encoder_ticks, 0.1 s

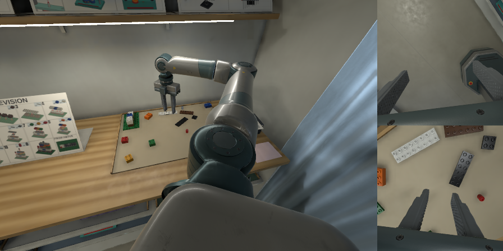R joints 94 98 -90 104 -90 93 -77, 381 -673 120, 1 -1 -100, -99 13 -1, 44. L joints 142 63 -111 91 114 -115 29, 494 489 425, 0 0 -100, 0 -100 0, 128. Torso joints 625. Base. Head -72 41. Camera 78 -81 578, 23 -72 -66, -95 -30 0
3116,3168,1022,3228,1020,3108,1172,44,3662,2765,787,3080,3342,734,2376,128,625,0,0,2048,1224,2518

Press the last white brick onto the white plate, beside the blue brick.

3136,3283,1008,3291,1016,3123,1267,47,3662,2765,786,3081,3342,735,2376,128,626,0,0,2048,1224,2518
